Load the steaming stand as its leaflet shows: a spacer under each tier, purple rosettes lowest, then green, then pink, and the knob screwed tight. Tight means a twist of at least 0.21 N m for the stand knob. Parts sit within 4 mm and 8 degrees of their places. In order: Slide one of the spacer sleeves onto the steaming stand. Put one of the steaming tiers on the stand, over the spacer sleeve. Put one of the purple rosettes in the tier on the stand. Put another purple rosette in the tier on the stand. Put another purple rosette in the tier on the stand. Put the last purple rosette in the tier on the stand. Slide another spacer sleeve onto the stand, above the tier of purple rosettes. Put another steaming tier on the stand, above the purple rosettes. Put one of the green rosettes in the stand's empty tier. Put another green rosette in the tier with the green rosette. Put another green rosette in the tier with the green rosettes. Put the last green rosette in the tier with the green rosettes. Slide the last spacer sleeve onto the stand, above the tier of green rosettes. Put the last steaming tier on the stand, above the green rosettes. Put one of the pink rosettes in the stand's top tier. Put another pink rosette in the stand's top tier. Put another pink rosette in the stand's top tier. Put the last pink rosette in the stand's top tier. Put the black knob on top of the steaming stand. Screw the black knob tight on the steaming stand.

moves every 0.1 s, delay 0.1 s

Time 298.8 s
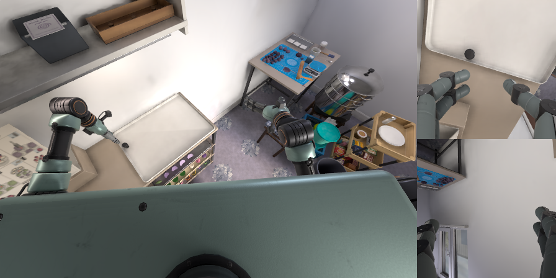C564 R559613352494542590400500494126t500425646i512574647m488574647e585621230 L382652328500600500583500444045t500532645i512470646m488469646e386605250

hold
L496510504
L490523509
L485536514
L482542517
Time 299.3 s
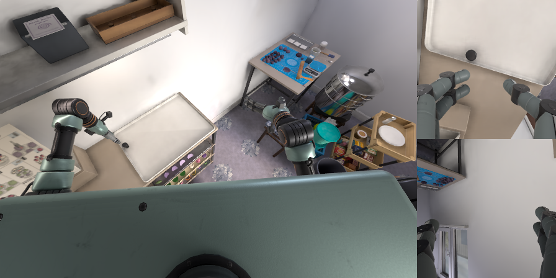C564 R559614352494542590400500494126t500425646i512574647m488574647e585621230 L379658331500600499583499444045t500532645i512470646m488469646e390608254

L484536515
L488526511
L494514505
hold
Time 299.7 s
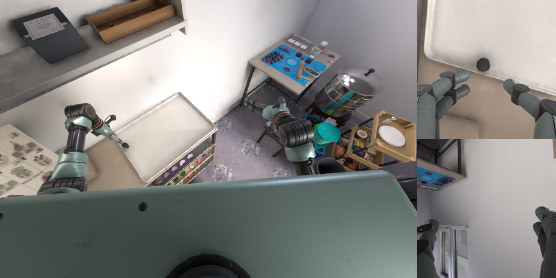C564 R559614352494542590400500494126t500425646i512574647m488574647e585621230 L373672336501600499583499444045t500532645i512470646m488469646e395609260

hold
hold
L503502492501504500500t500501500i500498500m500499500
L506507484500507500500
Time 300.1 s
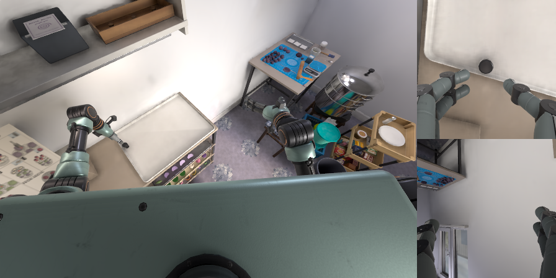C564 R559614352494542590400500494126t500425646i512574647m488574647e585621230 L373673337500600500583500444045t500532645i512470646m488469646e394609259

L508512474500511500500
L510514469500513500500
L510518466501514500500
L510520471501512500500
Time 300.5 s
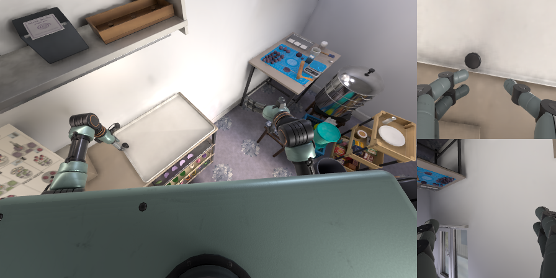C564 R559614352494542590400500494126t500425646i512574647m488574647e585621230 L377678326500600500572500431047t500533645i512468646m488468646e393611247

L507523480500508500500
L503524492
L501521498500501500500
L501516500
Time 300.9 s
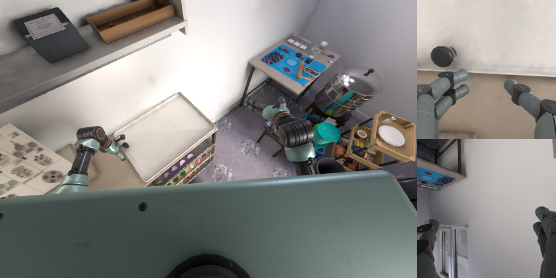C564 R559614353494542590400500494126t500425646i512574647m488574647e585621231 L379688320500600500565500424047t500533645i512468646m488468646e395614244

L500508499
hold
hold
hold
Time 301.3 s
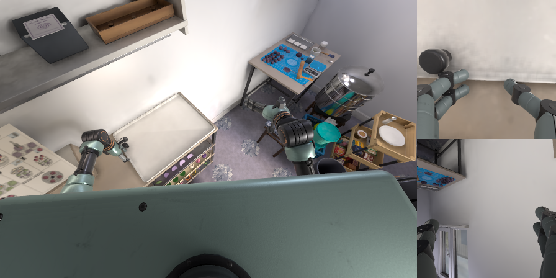C564 R559614352494542590400500494126t500425646i512574647m488574647e585621230 L378692319500600500565500424047t500533645i512468646m488468646e396614244

L501487500
L501475500
L501466500
L500466498
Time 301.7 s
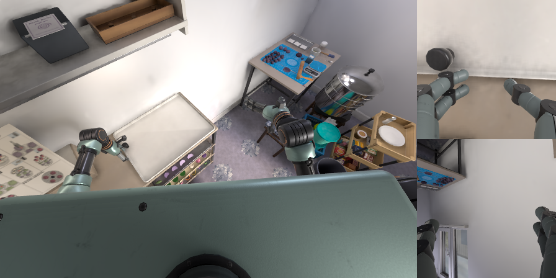C564 R559614352494542590400500494126t500425646i512574647m488574647e585621230 L379687320500600501565501424047t500533645i512468646m488468646e394613243

L500467498
L501473499
L501483499
hold
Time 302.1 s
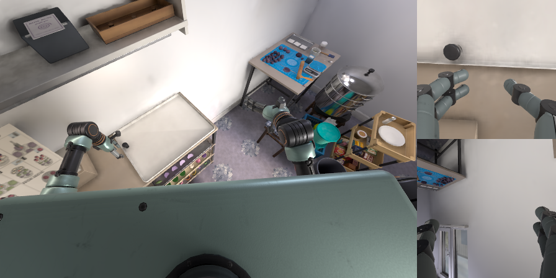C564 R559614352494542590400500494126t500425646i512574647m488574647e585621230 L379674320500600501565501424047t500533645i512468646m488468646e388609241

hold
hold
hold
L497505511
L493511523
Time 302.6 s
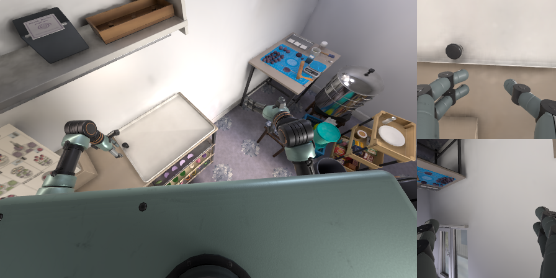C564 R559614352494542590400500494126t500425646i512574647m488574647e585621230 L378673320500600500565500424047t500533645i512468646m488468646e388609242

L489517536
L488521540
L491526532
L495528517
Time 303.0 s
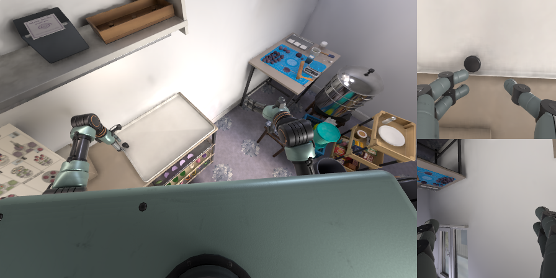C564 R559614352494542590400500494126t500425646i512574647m488574647e585621230 L374681334501600500565500424047t500533645i512468646m488468646e397611261

L498526505500500501500
L499520499
L500511498
L500503499
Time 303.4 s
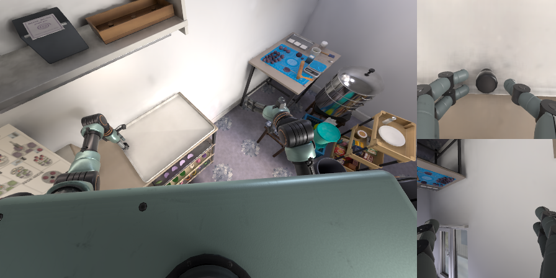C564 R559613352494542590400500494126t500425646i512574647m488574647e585621230 L373691337500600499565499424047t500533645i512468646m488468646e401611266

hold
hold
Lt500496500i500503500m500504500
Li500504500
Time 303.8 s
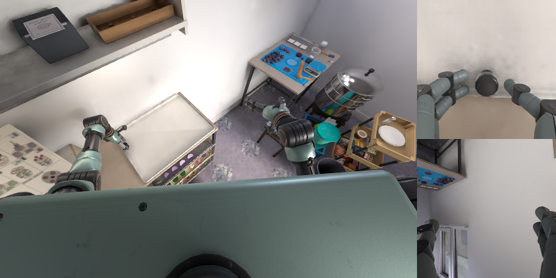C564 R559614352494542590400500494126t500425646i512574647m488574647e585621230 L373692337500600500565500424047t500533645i512468646m488468646e401611266

Lt500496500m500505500
Lt500496500i500504500m500505500
Lt500496500i500504500m500505500
Lt500496500i500504500m500504500
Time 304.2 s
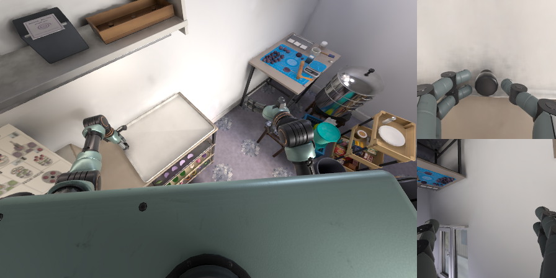C564 R559614352494542590400500494126t500425646i512574647m488574647e585621230 L373692337500600500565500424037t500527645i512472646m488474646e401611266

Lt500496500i500504500m500504500
Lt500496500i500504500m500504500
Lt500496500i500504500m500504500
Lt500496500i500504500m500504500
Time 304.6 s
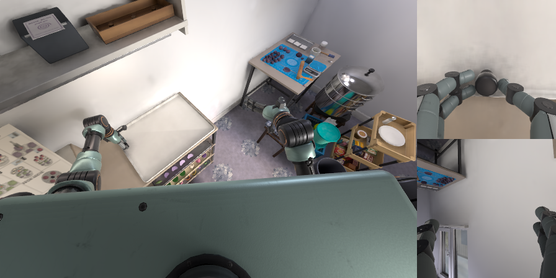C564 R559614352494542590400500494126t500425646i512574647m488574647e585621230 L373692337500600500565500424028t500523645i512477646m488478646e401611266

Lt500501500i500504500m500499500
Lt500501500i500504501m500499500
Li500504501
Lt500499500i500499500m500501500
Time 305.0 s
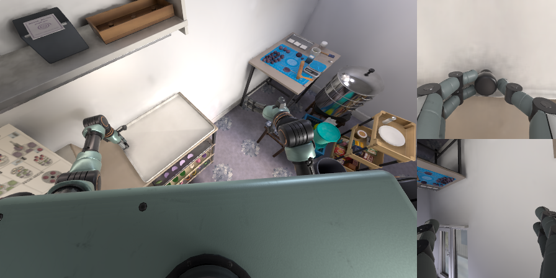C564 R559614352494542590400500494126t500425646i512574647m488574647e585621230 L373692337500600500565500424026t500523646i512481647m488479647e401611266

Lt500492498i500504498m500506499
Lt500488496i500507497m500509497
L501497499t500488496i500509497m500509497
L501487499t500487495i500510496m500510496
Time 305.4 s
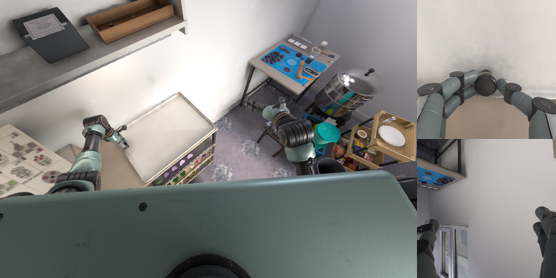C564 R559614352494542590400500494126t500425646i512574647m488574647e585621230 L373692337500600500565500424022t500520645i512482646m488480646e401611266

L502474498t500485494i500512496m500512496
L507464492500499500500
L515460484500497500500t500483493i500513495m500514495
L524461476500495500500t500481492i500515494m500516494
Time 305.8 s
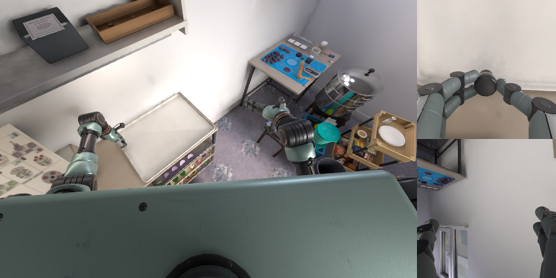C564 R559614352494542590400500494126t500425646i512574647m488574647e585621230 L375681335500600500566500425021t500520645i512482646m488481646e397612257

L532463470500494499500t500479491i500517494m500517494
L536464466500493499500t500478491
L536465466499493499500m500517494
L536465466499493499500
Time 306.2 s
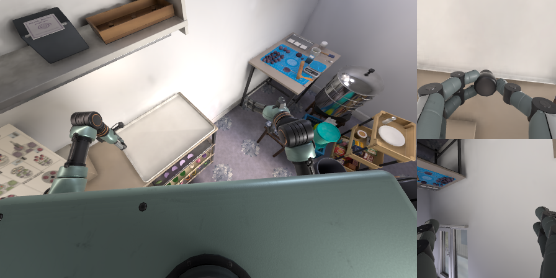C564 R559614352494542590400500494126t500425646i512574647m488574647e585621230 L386668325499600501571501430020t500520645i512483646m488481646e392611246

L534467468499493499500
L528473473500494499500
L520480481500496499500
L512488489
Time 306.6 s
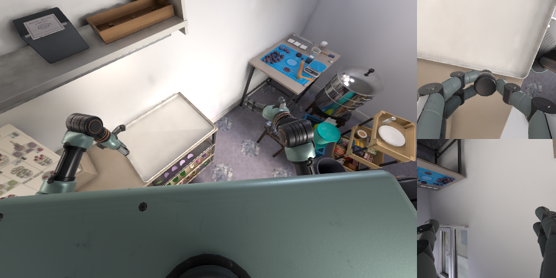C564 R559614352494542590400500494126t500425646i512574647m488574647e585621230 L400654312500600501578501437020t500519645i512482646m488481646e385606234

L504495496499499500500
hold
hold
hold
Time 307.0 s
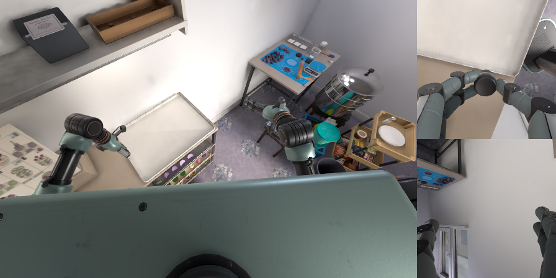C564 R559614352494542590400500494126t500425646i512574647m488574647e585621230 L402652310500600500579500438020t500519645i512482646m488481646e386606233

hold
B500501503
B500503512
B499507525
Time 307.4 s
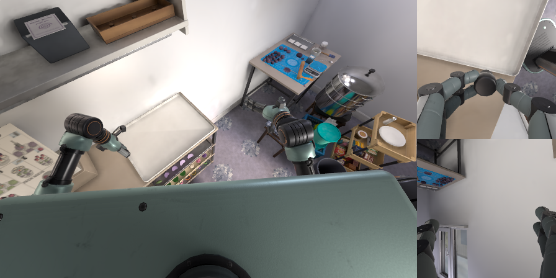C564 R559614352494542590400500494126t500425646i512574647m488574647e585621230 L401652310500600500579500438020t500519645i512482646m488481646e385606234

L499500499 B499511538
B498515551
B498518561
B497520569
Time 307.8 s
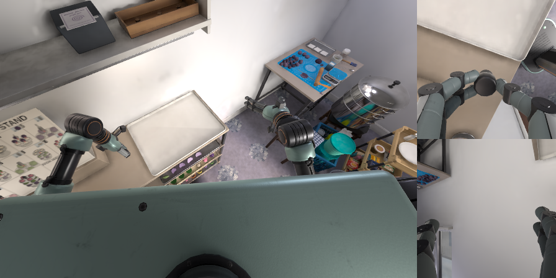C564 R559614352494542590400500494126t500425646i512574647m488574647e584621230 L401652310500600500579500438020t500519645i512482646m488481646e385606233

B497521576
B496522579
B496522580
B496523580
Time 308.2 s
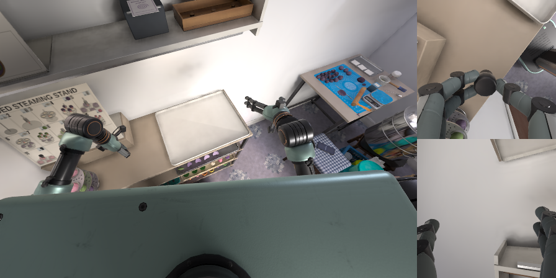C564 R559614352494542590400500494126t500425646i512574647m488574647e585621230 L401652310500600500579500438020t500519645i512482646m488481646e385606233

B497521576
B497519568
B498517561
B498514548
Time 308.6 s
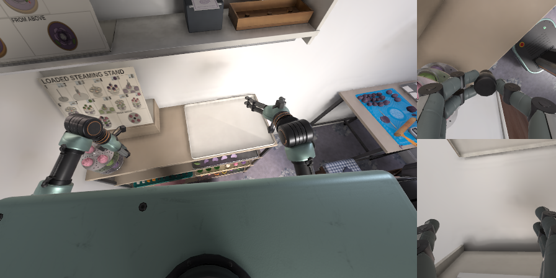C564 R559613352495542590400500494126t500425646i512574647m488574647e585621230 L402652310500600500579500438020t500519645i512482646m488481646e386606233

L503498499 B499510537
Lt500479491m500518493 B499506524
hold
hold
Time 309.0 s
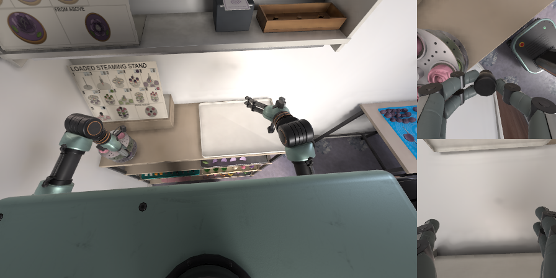C564 R560613353495542590400500494126t500425646i512574647m488574647e586621230 L402652310500600500579500438020t500519645i512482646m488481646e386606234

hold
L501489499 B500500501
L499479500500499500500
L492473504500496500500
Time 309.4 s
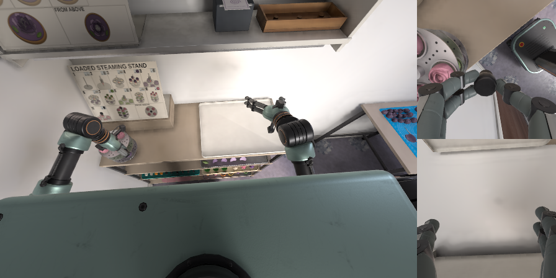C564 R559614352494542590400500494126t500425646i512574647m488574647e584621230 L401650310500600500579500438020t500519645i512482646m488481646e384606234

L484475509500493500500
L476485516500489500500
L471495521500485500500
L468502523500483500500
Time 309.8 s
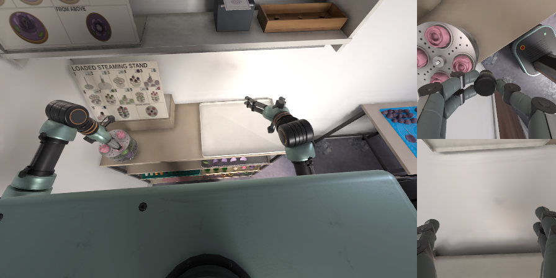C564 R559614353494542590400500494126t500425646i512574647m488574647e585621230 L394642316500600500586500448020t500519645i512482646m488481646e378599239

L468503523501483500500
L468503522501484500500
L470503520500485501500
L477502515500488501500
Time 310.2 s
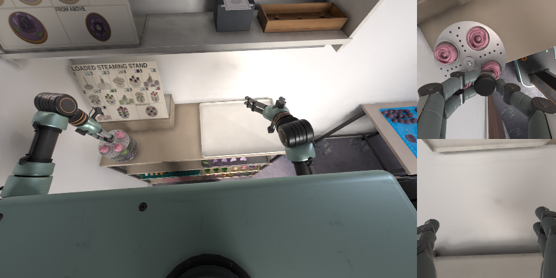C564 R559614352494542590400500494126t500425646i512574647m488574647e585621230 L381644325501600500595499470020t500519645i512482646m488481646e379599246

L484501511501492501500
L492500505501496501500
hold
hold
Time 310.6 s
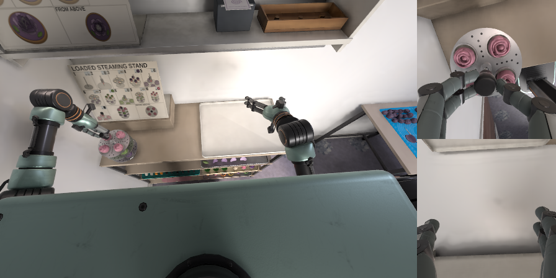C564 R559614352494542590400500494126t500425646i512574647m488574647e585621230 L375645330500600500598500480020t500519645i512482646m488481646e381600251

hold
L501507498
L501515497
L502516496
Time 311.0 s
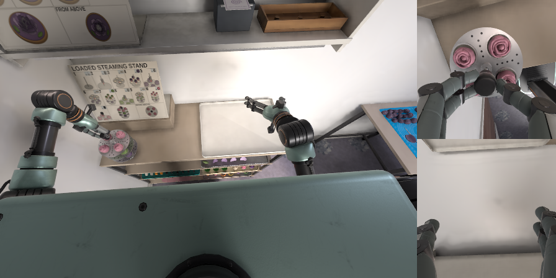C564 R559614352494542590400500494126t500425646i512574647m488574647e585621230 L375648329500600500598500480020t500519645i512482646m488481646e382601251

L502511497
L501506498
hold
hold
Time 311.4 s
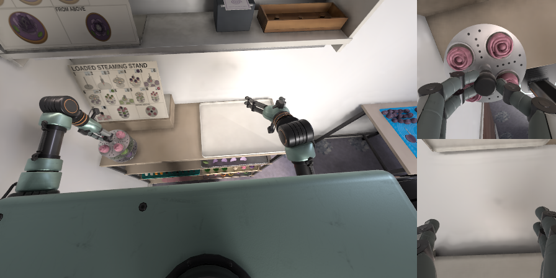C564 R559614352494542590400500494126t500425646i512574647m488574647e585621230 L375651329500600500598500480020t500519645i512482646m488481646e383602250

hold
L501500500
L501502500
L501504499
L501504499
L501503499
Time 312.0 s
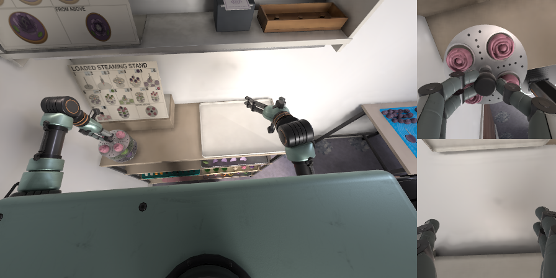C564 R559614352494542590400500494126t500425646i512574647m488574647e585621230 L375652329500600500598500480020t500519645i512482646m488481646e383603250

hold
hold
hold
hold
L501499498
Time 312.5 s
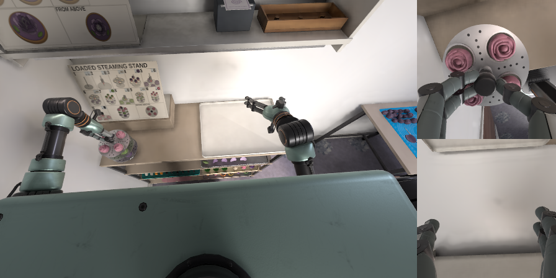C564 R559614352494542590400500494126t500425646i512574647m488574647e585621230 L375653329500600500598500480020t500519645i512482646m488481646e384603250

L501500498
L501501499
L502501499500502499500
L502500499500511499500
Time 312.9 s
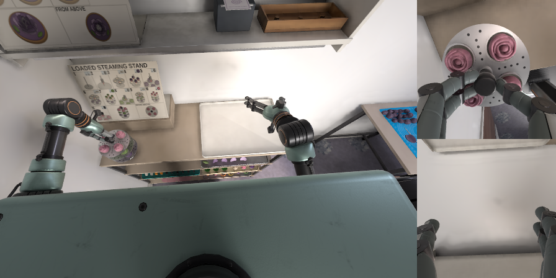C564 R559614352494542590400500494126t500425646i512574647m488574647e585621230 L375654329500600500598500479020t500519645i512482646m488481646e384603250

L502500498500523500500
L502499498500539500500
L501499497500551500500
L501500498500556500500
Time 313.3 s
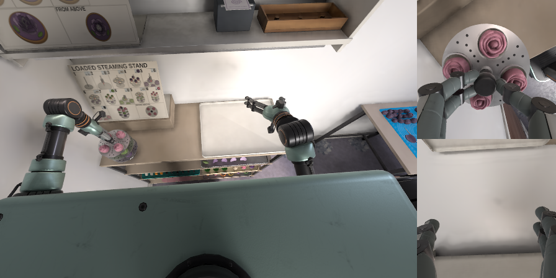C564 R559614352494542590400500494126t500425646i512574647m488574647e585621230 L375654329500600500577500436020t500519645i512482646m488481646e384603250

L500500498500558500500
L500499498499557500500
L500500498499558500500
L500500499500557500500
